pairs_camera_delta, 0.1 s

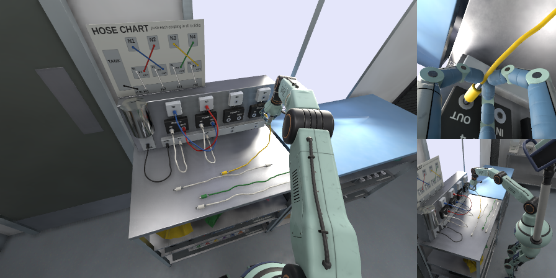R 339 -104 914, 0 55 84, -96 23 -15, 4, tips 0 -13 133, 8 6 132, -5 6 132. Base. Head -15 45. Camera 696, 0 -71 -71

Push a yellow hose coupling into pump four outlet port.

position x=-2 y=-1 z=+6 rotation rx=+0.1 ry=+0.0 rz=+0.0 grip=-4 thumb thumb_x=+0 thumb_y=+3 thumb_z=-2 index index_x=-2 index_y=-3 index_z=-2 middle middle_x=+1 middle_y=-3 middle_z=-2 | head pan=-0.1 tilt=+0.0
